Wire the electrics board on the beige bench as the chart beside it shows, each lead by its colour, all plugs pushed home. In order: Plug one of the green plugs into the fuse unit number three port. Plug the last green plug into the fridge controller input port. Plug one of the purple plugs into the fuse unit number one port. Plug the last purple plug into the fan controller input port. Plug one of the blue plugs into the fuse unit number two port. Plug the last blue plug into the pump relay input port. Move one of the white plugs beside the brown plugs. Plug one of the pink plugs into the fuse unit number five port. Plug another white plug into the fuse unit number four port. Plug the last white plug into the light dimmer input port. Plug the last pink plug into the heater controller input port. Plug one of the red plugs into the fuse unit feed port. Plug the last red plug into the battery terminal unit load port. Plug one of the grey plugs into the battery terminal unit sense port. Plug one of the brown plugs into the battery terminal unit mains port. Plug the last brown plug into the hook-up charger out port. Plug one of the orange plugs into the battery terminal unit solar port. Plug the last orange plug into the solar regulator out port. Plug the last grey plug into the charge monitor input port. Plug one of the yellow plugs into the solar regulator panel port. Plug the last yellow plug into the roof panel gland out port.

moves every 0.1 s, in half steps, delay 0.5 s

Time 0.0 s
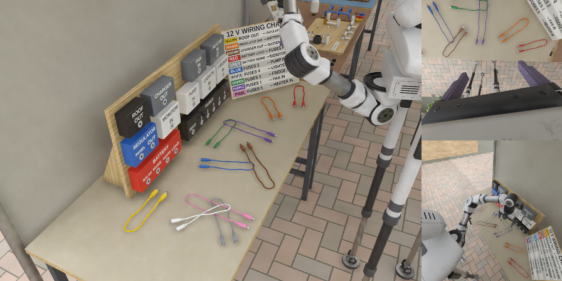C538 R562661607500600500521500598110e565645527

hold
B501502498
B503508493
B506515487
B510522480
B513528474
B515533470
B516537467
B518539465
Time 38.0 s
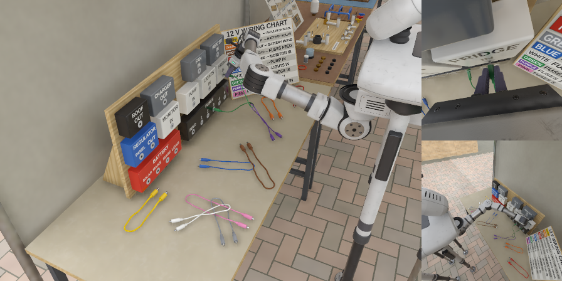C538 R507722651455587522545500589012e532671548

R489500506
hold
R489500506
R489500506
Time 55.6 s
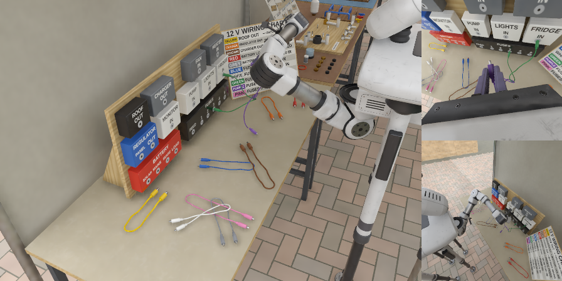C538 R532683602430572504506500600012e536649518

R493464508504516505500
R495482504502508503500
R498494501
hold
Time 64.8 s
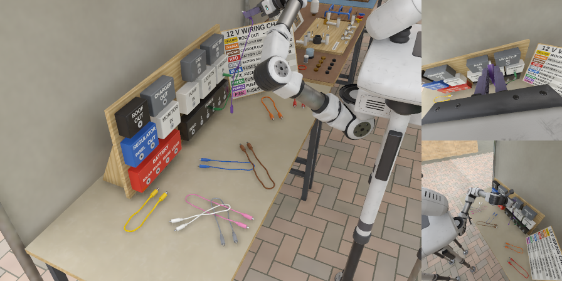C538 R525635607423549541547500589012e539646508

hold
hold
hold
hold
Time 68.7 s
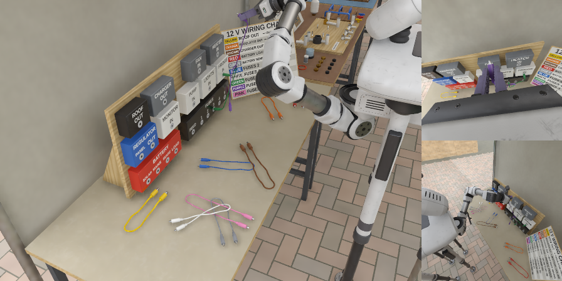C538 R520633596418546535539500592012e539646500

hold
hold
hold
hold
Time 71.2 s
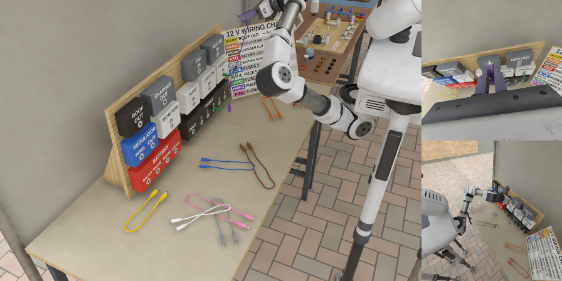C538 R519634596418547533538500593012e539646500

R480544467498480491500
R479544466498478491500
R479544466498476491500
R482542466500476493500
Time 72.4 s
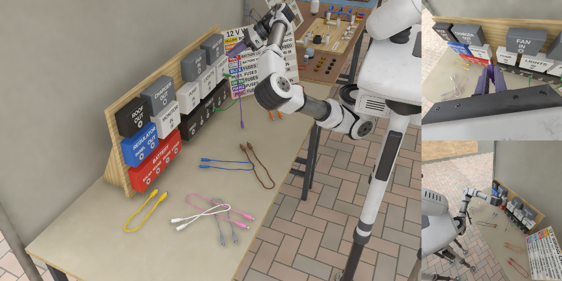C538 R507662575420560495495500600012e538652492

R485548474502478493500
R486550478502480493500e499504496
R487552480502480493500
R488550481502478493500
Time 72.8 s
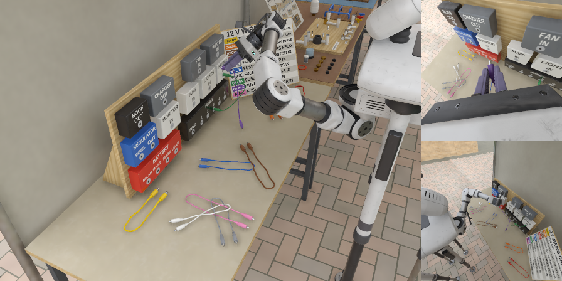C538 R502673566427565481475500597012e537655490

R488550481504480495500e493512500
R487550480504480495500
R486552478504480495500e502502496
R487552480504480495500e504494499
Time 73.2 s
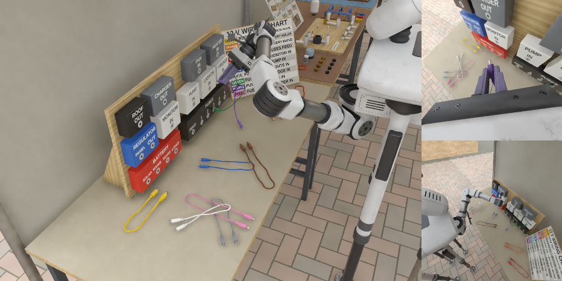C538 R500682562433569472462500592012e536656489

R487552482505480494500
R490552483505480494500
R488554484504480495500
R488550484504480495500e497508502
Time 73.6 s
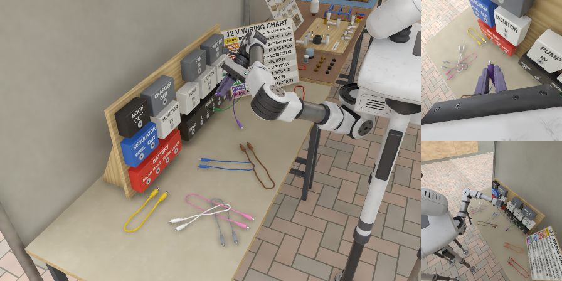C538 R497693558441572464448500585012e535659489

R488550484505480494500e502494503
R492550489506480495500
R494554495506482495500
R496558498505484496500
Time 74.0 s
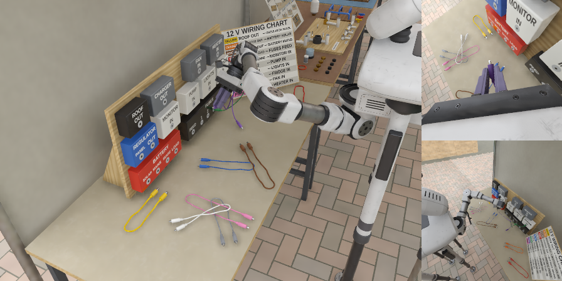C538 R494705554450576458435500576012e534660489

R497556500505486496500
R498556501506486495500
R498556501508486497500e492518506
R500556500506486498500e496504508
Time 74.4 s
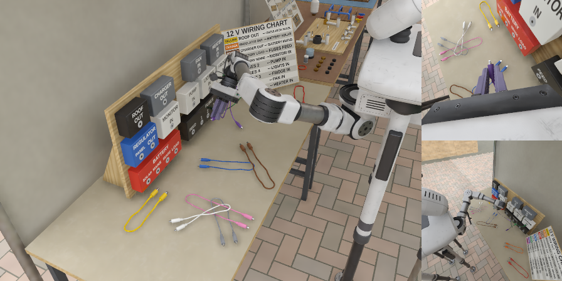C538 R492716551460579454424500566012e533662489

R500554500505486496500
R498556501506486495500
R497556502508486497500
R497544500506488498500
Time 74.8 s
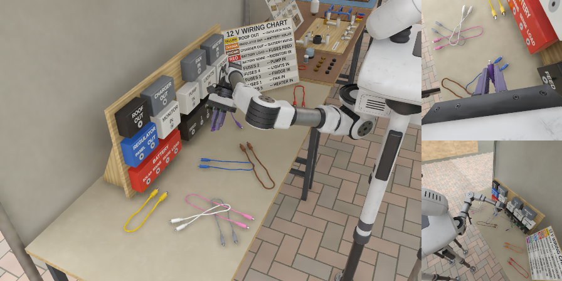C538 R491729551468582453417500556012e530669491

R497530500504492499500
R499516498
hold
hold
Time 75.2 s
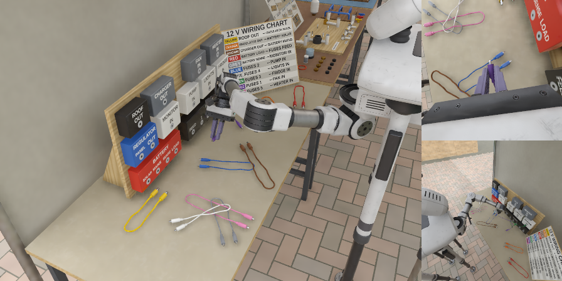C538 R491741551476585454412501547012e529673492

hold
hold
hold
hold
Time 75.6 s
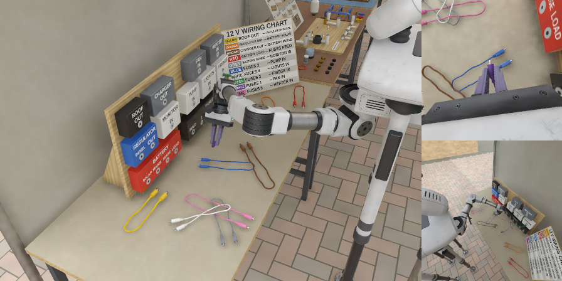C538 R491746551478586455410500543012e527677492

hold
R498500497
R497500492
R497500490
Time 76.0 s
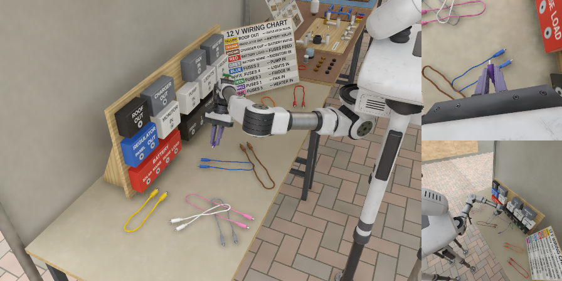C538 R491746551478586455410500543012e527677492

R497498490
R494498489500498500500
R494500489
R494502489
R497500490
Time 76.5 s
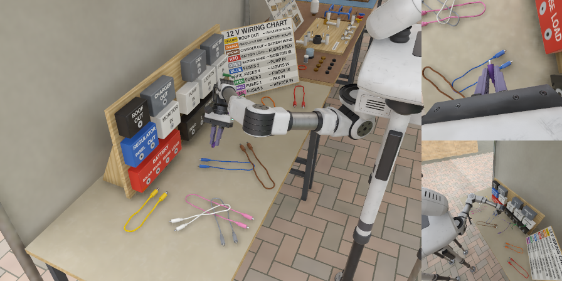C538 R490746550478586455410500543012e528677492

R497500490
R494500489
R494500489
R496498488
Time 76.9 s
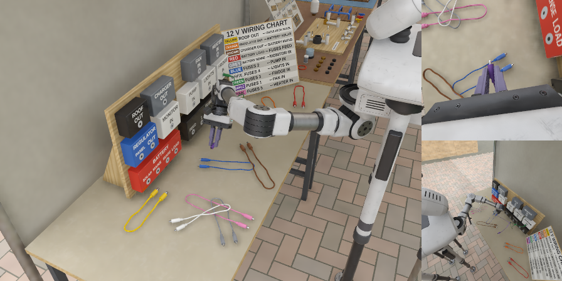C538 R489746548479587455409500542012e528677490

R496498488
R494500489
R493500488
R495500486
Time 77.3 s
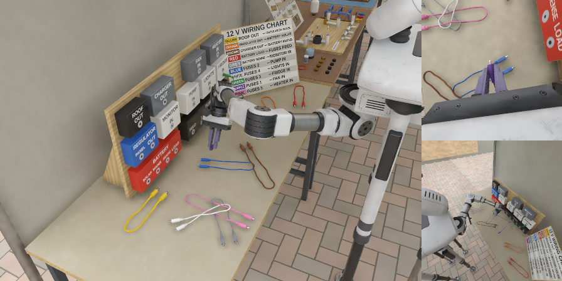C538 R488746545479587455409500542012e529677488

R496500488
R496500491
R494500489
R496500488
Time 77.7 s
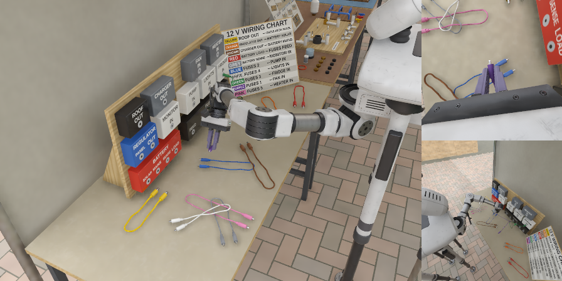C538 R487746543479587455409500542012e529676487

R497500490500498500500
R496500491
R496500491
R494500489
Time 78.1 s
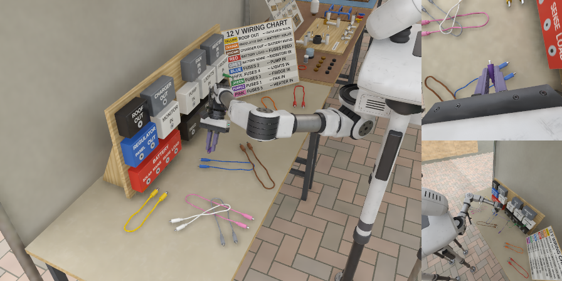C538 R486746541479587455409500542012e530676485

R494498489
R494498489
R497500490
R496500488
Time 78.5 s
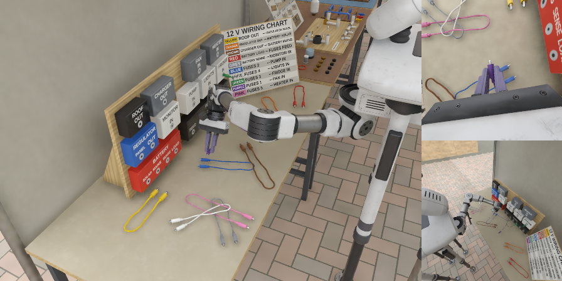C538 R485746538479587454409500541012e531676483

R494500489
R496500491
R497500490
R496498488
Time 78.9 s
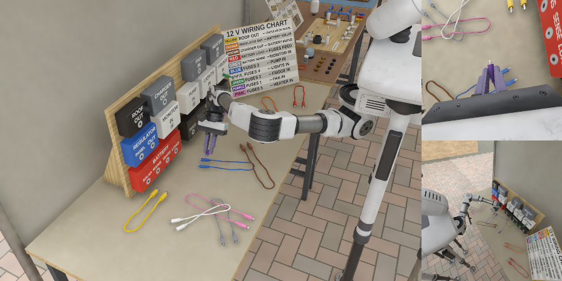C538 R484746536479587454409500541012e531676482

R494498489
R494500489
R497500490
R497500490500498500500
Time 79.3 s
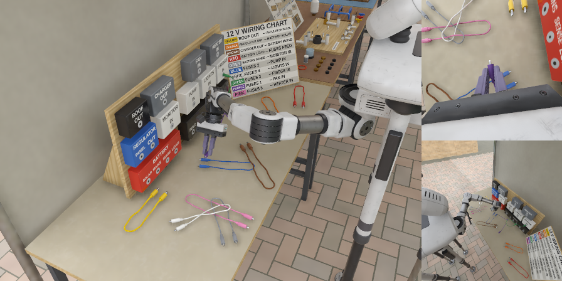C538 R483746534479587454409500541012e532675481

R496498491
R494500489
R496500488
R496500488
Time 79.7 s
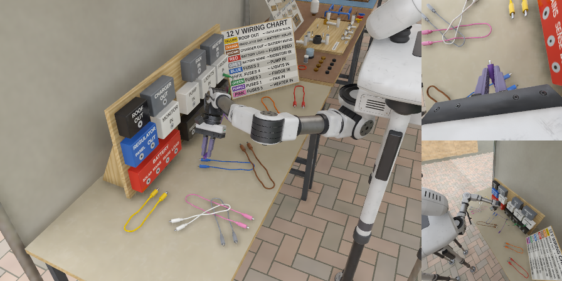C538 R482746532479587454409500541012e533675479

R496500488
R494500489
R494500489
R496500488
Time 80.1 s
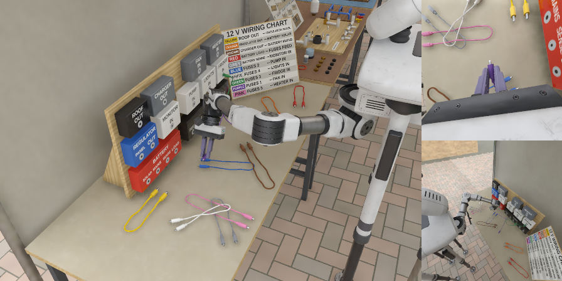C538 R481745529480587454409500540012e533675478

R495500486
R495500486
R496500488
R496500488
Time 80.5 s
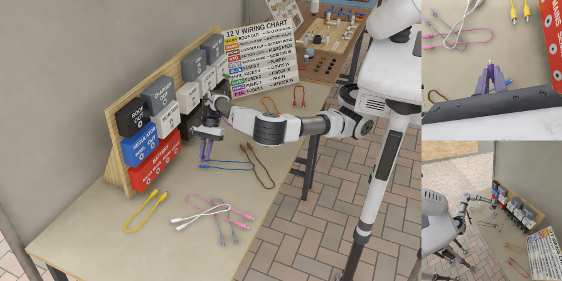C538 R480745527480587454409500541012e534675476

R495500486
R495500486498498501500
R495500486
R495500486
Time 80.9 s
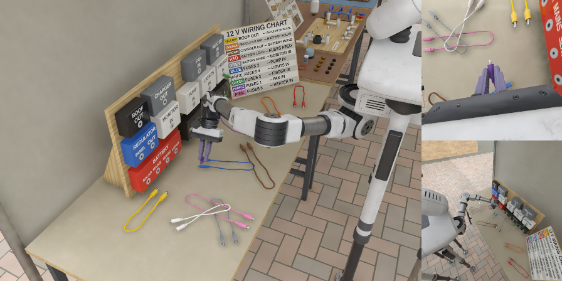C538 R479745525480587454409500541012e535675475

R495500486
R501500502
hold
hold
